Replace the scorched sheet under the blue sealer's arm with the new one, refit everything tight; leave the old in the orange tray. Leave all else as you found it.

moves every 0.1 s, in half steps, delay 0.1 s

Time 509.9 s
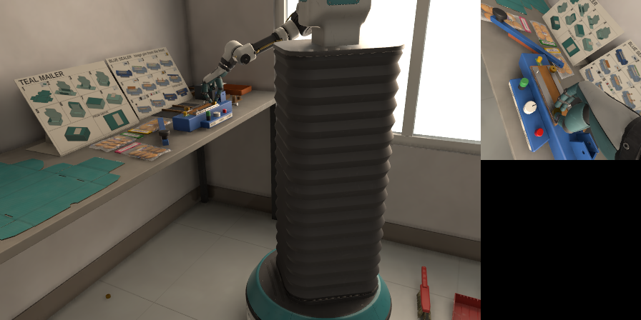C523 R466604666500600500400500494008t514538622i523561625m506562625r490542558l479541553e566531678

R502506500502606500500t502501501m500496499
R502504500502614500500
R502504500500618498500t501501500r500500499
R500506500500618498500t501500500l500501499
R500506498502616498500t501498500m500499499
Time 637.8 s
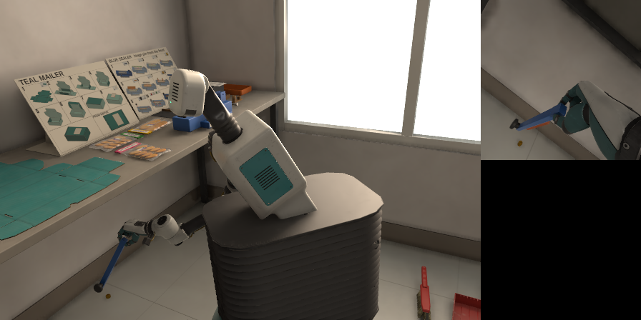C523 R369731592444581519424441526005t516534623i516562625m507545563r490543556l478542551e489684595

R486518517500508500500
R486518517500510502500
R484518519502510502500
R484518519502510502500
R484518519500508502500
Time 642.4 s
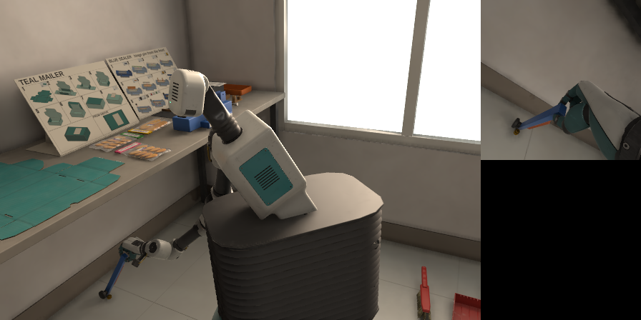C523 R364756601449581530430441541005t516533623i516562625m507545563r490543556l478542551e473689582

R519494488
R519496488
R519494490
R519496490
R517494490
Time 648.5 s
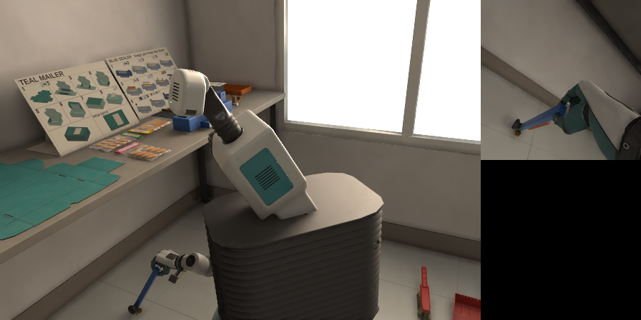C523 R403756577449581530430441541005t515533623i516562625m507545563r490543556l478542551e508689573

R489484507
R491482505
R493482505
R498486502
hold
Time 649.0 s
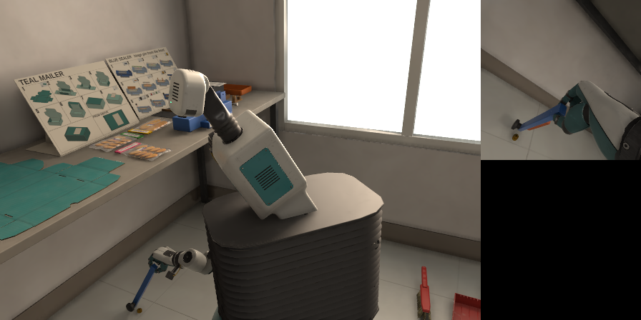C523 R401754578449581530430441541005t515533623i516562625m507545563r490543556l478542551e508689574

R500494500
hold
hold
hold
hold
R500494500
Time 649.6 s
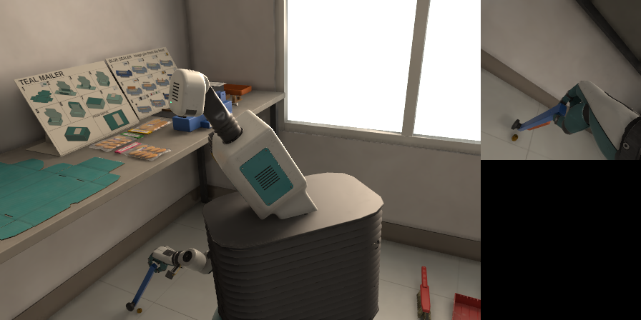C523 R401754578449581530430441541005t515533623i516562625m507545563r490543556l478542551e508689574

R498494502 B499501500
R496494504 B498503500
R495494506 B498504500
R493496507 B498505500
R491496509 B497506500
R489494511 B496507500
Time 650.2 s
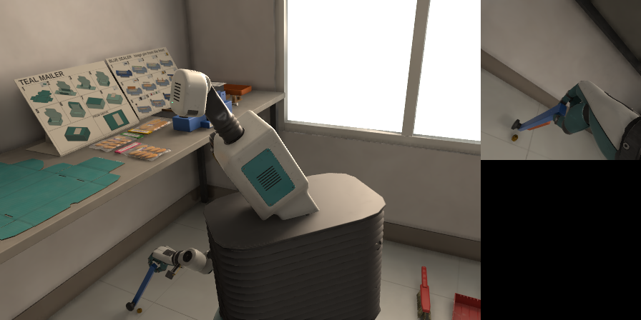C523 R401754578449581530430441541005t515533623i516562625m507545563r490543556l478542551e508689574

R489494513 B496507500
R487496515 B496508500
R485496515 B495509500
R482492516 B494510500
R482492518 B494511500
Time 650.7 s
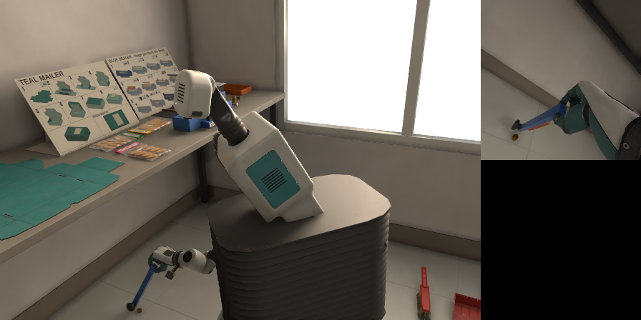C523 R401754578449581530430441541005t515533623i516562625m507545563r490543556l478542551e508689572

R480496520 B494512500
R478496520 B493512500
R478494520 B493513500
R478494522 B493513500
R478494524 B492513500
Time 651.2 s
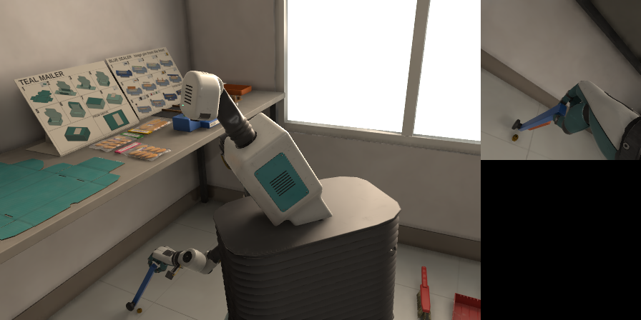C523 R401754578449581530430441541005t515533623i516562625m507545563r490543556l478542551e509689570

R476494526 B492514500
R478494524 B492515500
R474492524 B492515500
R474494524 B492515500
R476494526 B492514500
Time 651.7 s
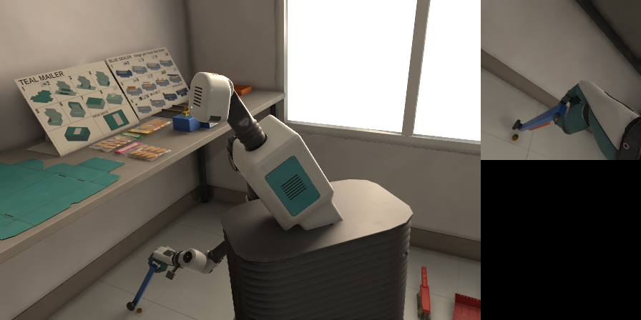C523 R401754578449581530430441541005t515533623i516562625m507545563r490543556l478542551e509688567

R476494526 B492514500
R476494526 B492515500
R476494524 B492515500
R476492522 B492514500
R476494524 B493514501
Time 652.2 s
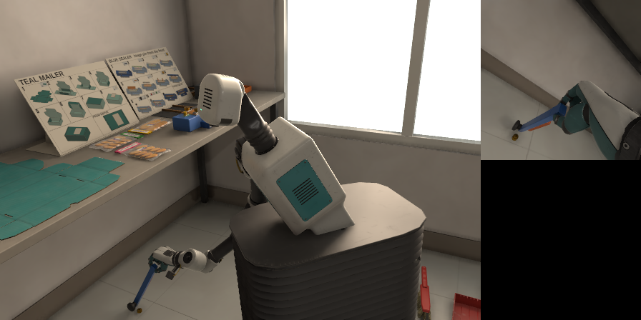C523 R401754578449581530430441541005t515533623i516562625m507545563r490543556l478542551e510688563

R476494524 B493514500
R476494522 B493513500
R480492520 B493512500
R480492520 B493512500
R482494518 B494511500
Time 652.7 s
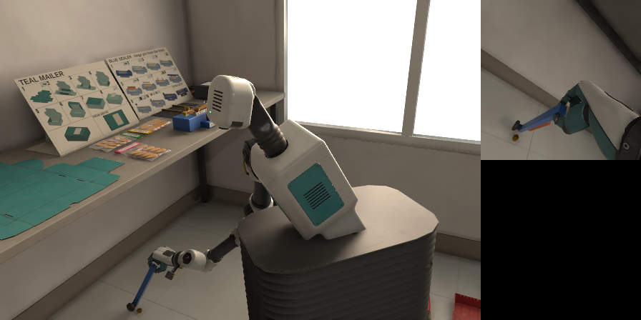C523 R401754578449581530430441541005t515533623i516562625m507545563r490543556l478542551e509687559

R482494518 B494511500
R482494516 B495510500
R487492515 B495509500
R487492513 B495508500
R491494513 B496507500
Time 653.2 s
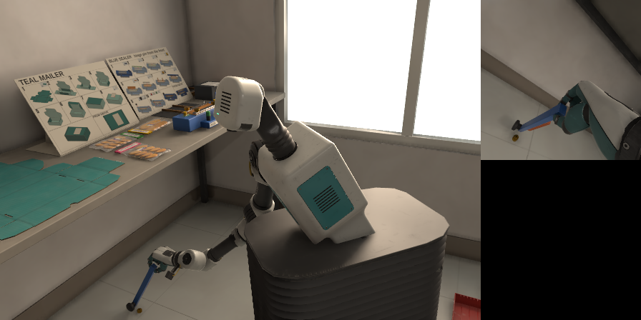C523 R401754578449581530430441541005t515533623i516562625m507545563r490543556l478542551e509686556

R489492511 B497506500
R491494509 B497505500
R493494505 B498505500
R496494504 B498504500
R498492502t505529488
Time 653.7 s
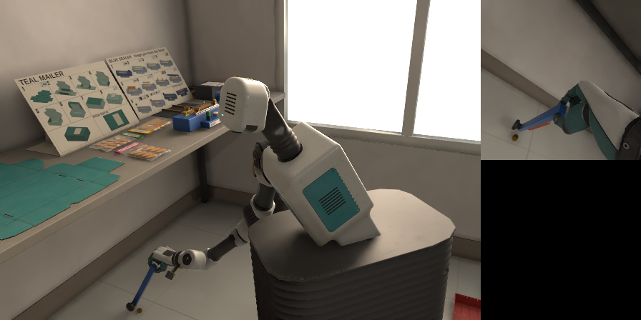C523 R401754578449581530430441541005t515533623i516562625m507545563r490543556l478542551e508685554

R500492502
hold
hold
hold
hold
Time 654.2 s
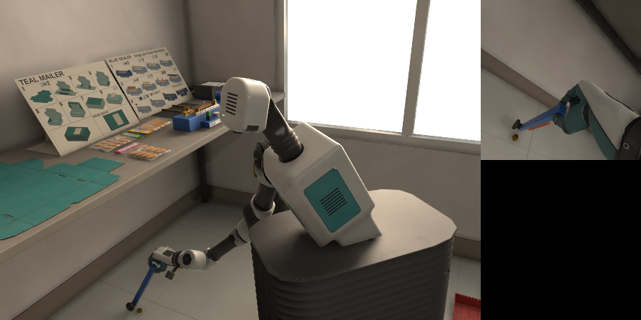C523 R400754578449581530430441541005t516533624i516561625m507545563r490543556l478542551e508685554

R502494500
hold
hold
hold
hold
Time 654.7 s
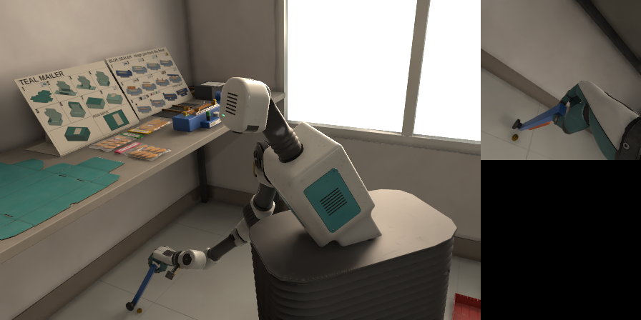C523 R401754578449581530430441541005t516533624i516561625m507545563r490543556l478542551e508685554

hold
R502492498
hold
R502492498
hold
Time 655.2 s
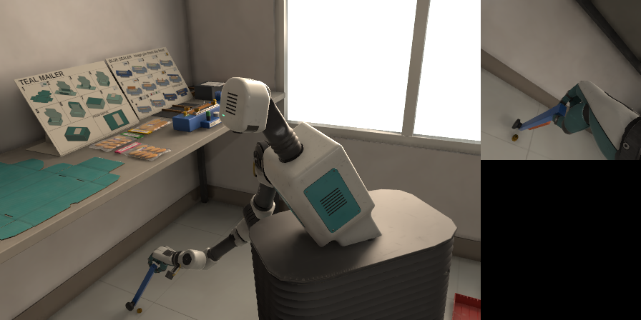C523 R401754578449581530430441541005t516533624i516561625m507545563r490543556l478542551e508685554

hold
R506498499
R510504497
R513508495
R511506495
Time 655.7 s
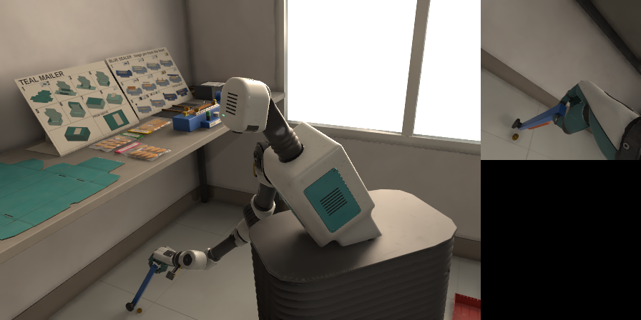C523 R402755578449581530430441541005t516533624i516561625m507545563r490543556l478542551e508685554

R513502493
R515498491
R521494488500500500500
R523490486498500498500
R528488484
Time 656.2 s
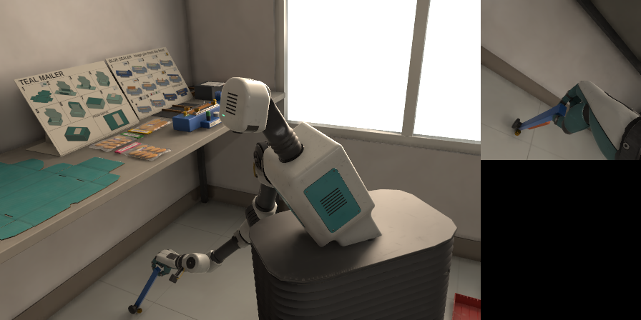C523 R405756576450581530430442541005t516532624i516561625m507545563r490543556l478542551e512686553

R528488482498500498500
R530488483498500498500
R528488482498500496500
R530488483498500496500
R530488483498500496500
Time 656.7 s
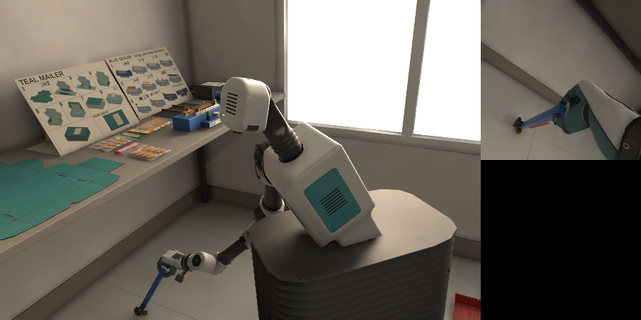C523 R412755572453584528428445542005t516532624i516560625m507545563r490543556l478542551e521686554

R530488483498500496500
R528488482498500498500
R528488482496500498500
R528488482496500496500
R530488483498500496500
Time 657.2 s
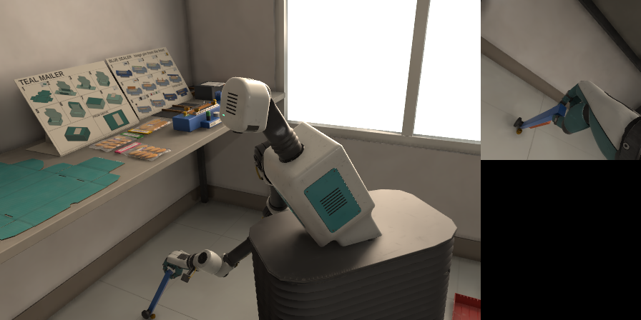C523 R419753567456586526426449544005t516532624i516560625m507545563r490543556l478542551e528686554

R530488483498500496500
R530490483498500496500
R528488482498500496500
R528490482498500496500
R528488484498500498500
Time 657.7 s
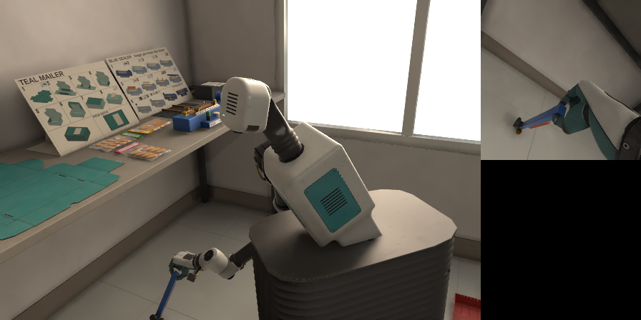C523 R426752563460588524424453545005t516532624i516560625m507545563r490543556l478542551e535685554

R530490485498502498500
R530490483498500496500
R526490484498500496500
R521490486498500498500t503531487
R515492491
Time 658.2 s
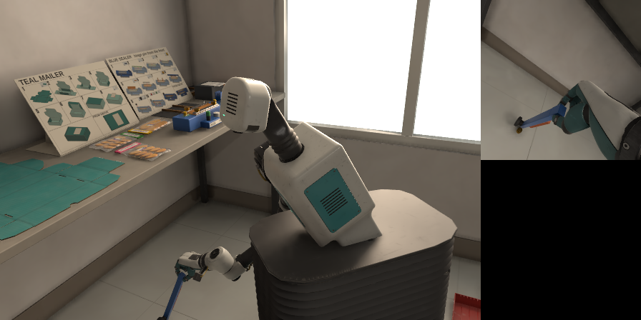C523 R433751559463590522422457546006t516532624i516560625m507545563r490543556l478542551e541684553

hold
R502496500500500500500
hold
hold
hold
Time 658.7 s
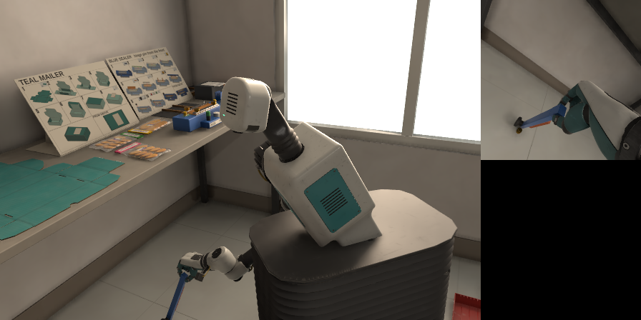C523 R434750558464591522422458546006t516532624i516560625m507545563r490543556l478542551e542684552

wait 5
R500496498
hold
hold
R502496500
hold
hold
R511494493498500498500
R521492488496500496500
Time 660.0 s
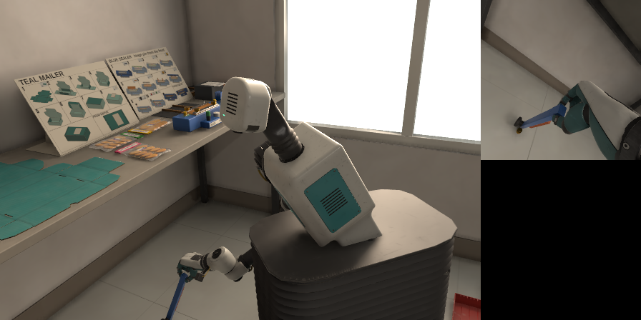C523 R435751558464591521422458546006t516532624i516560625m507545563r490543556l478542551e542684552

R526490482497500494500
R526488482497500494500
R524488482497500494500
R526490484497500494500
R523490486497500494500
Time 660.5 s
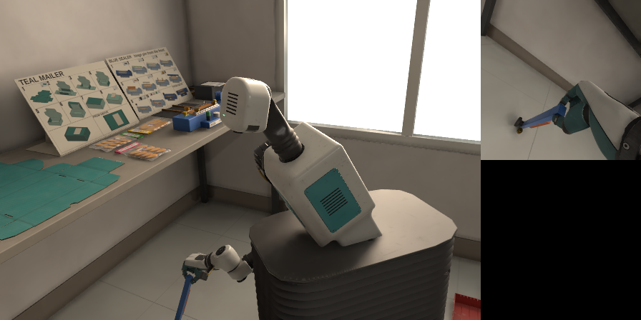C523 R441750554470594518420465548006t516532624i516560625m507545563r490543556l478542551e548683550

R525490486496500496500
R528490484497500494500
R526490484497500494500t502531486
R525490486497500494500
R525490486497500494500
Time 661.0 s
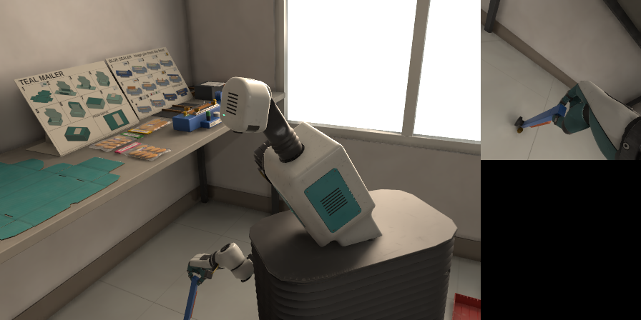C523 R448748550475596515418471549005t515532624i516560625m507545563r490543556l478542551e553681548

R526490484497500494500
R528490484497500494500
R526492484497500494500
R526492484495500493500
R526492484495500493500
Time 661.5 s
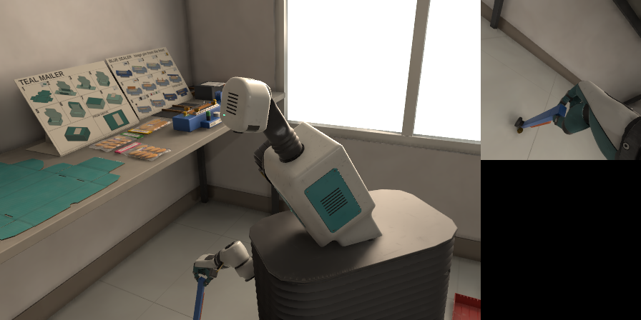C523 R454747546481597512416477550005t515532624i516560625m507545563r490543556l478542551e558680545

R525492486497500494500
R524492484497500494500
R524492484497500494500
R523494486497500494500
R519494490497500494500
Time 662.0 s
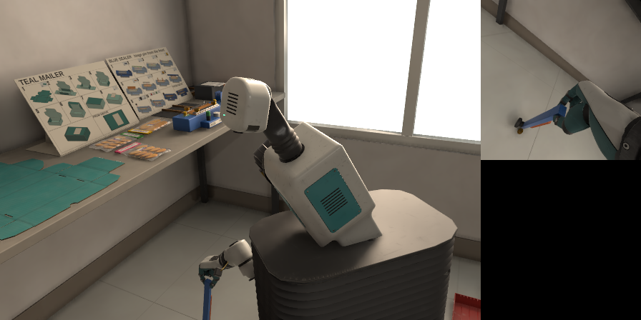C523 R460746542486599508415484550005t514532624i516560625m507545563r490543556l478542551e563679542

R513496493
Rt505531487i506469484
hold
hold
hold
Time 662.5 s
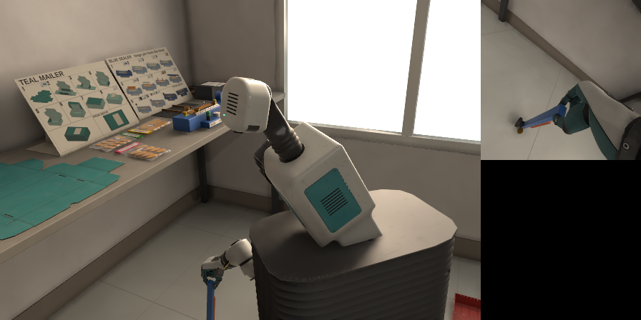C523 R462747542488599507415486551005t515532624i516560625m507545563r490543556l478542551e564678541

hold
hold
R498490502
R494484503
R494476503
R496470502
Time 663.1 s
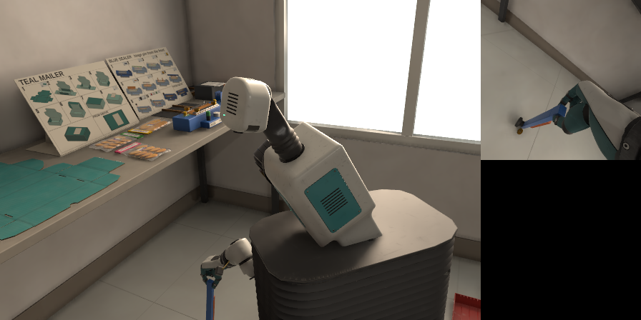C523 R461746542488599507415486551005t515532624i516560625m507545563r490543556l478542551e564678542

R498460500500496500500
R498456498500492500500
R497460492500484498500
R497470484498474496500
R498478480499466494500
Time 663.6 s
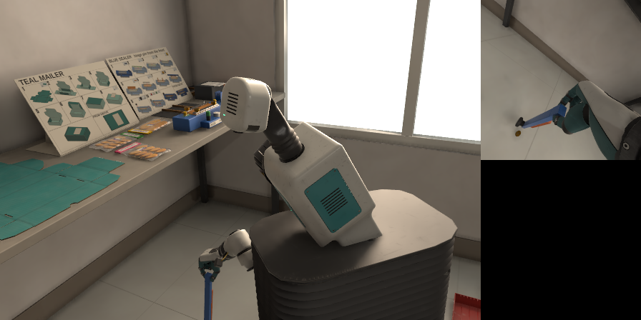C523 R460737541489599506411487544005t515532624i516560625m507545563r490543556l478542551e564676547

R498478476497460494500
R496478474497456494500
R497476472499456494500
R498478474499456494500
R498478474499456492500
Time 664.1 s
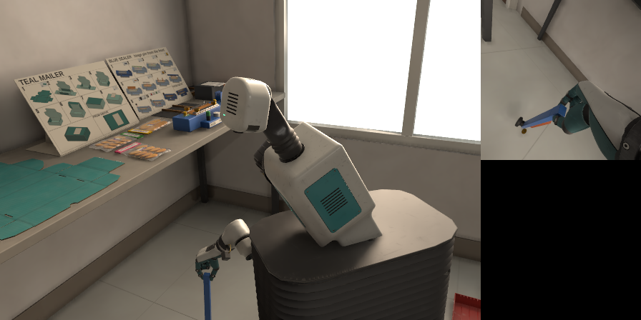C523 R459733535493600501401493510005t515532624i516560625m507545563r490543556l478542551e562672557

R498478474501458492500
R498478476501462494500
R498482480500470496500
R499488486500478496500
hold
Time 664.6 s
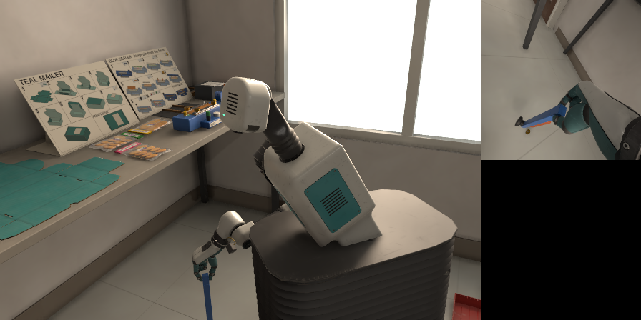C523 R459729529499600500402499478006t515532624i516560625m507545563r490543556l478542551e556669565

R500494498
hold
hold
hold
hold
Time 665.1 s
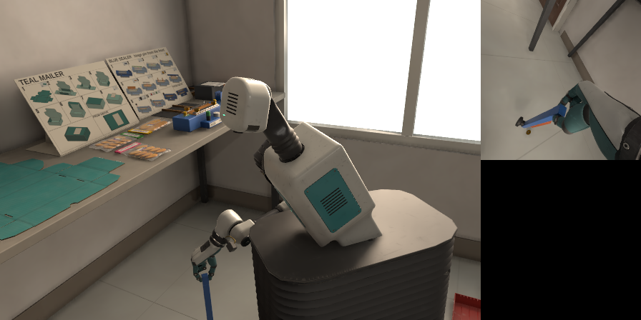C523 R459729529500600500403500475006t515532624i516560625m507545563r490543556l478542551e555669566

Rt504532486i506470485
hold
hold
R502492498
R500486498e498494502
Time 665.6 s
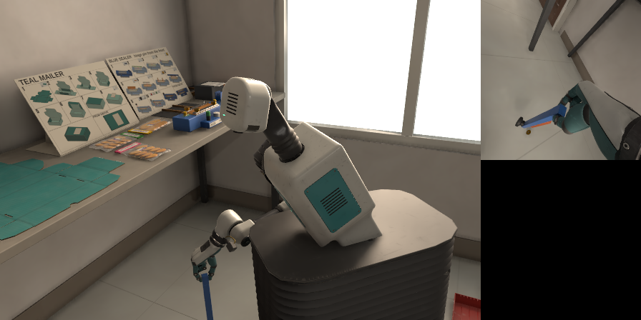C523 R459729529500600500403500476005t515532624i516560625m507545563r490543556l478542551e555669566

R500480498e498488502
R498472498e500482496
R500466500500500502500e503478492
R498458498e505472488
R500454498e503468490
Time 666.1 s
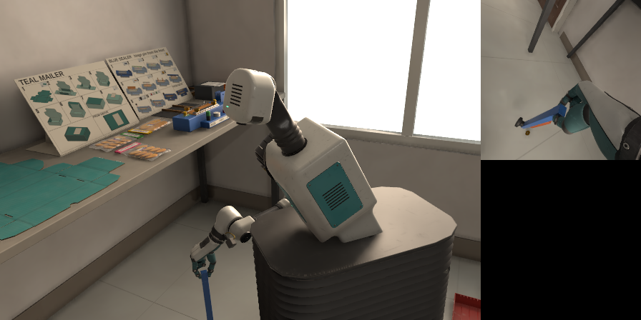C523 R458723529499600500403499475005t515532624i516560625m507545563r490543556l478542551e556665565

R500448498e501464494
R500444500500500500500e500460498
R502446500e503460492
R500448500e503462488
R500452498e503462484
